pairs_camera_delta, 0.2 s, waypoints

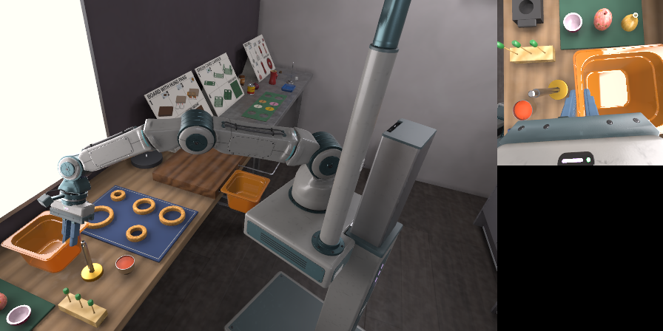R -519 218 940, -19 96 20, -94 -23 23, 14. Base. Camera 833, 7 -83 -55

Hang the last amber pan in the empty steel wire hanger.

position x=+1 y=-23 z=-15 rotation rx=+0.1 ry=-0.6 rz=+0.9 grip=-14 | base forward=+0 left=+0 turn_left=+0.0
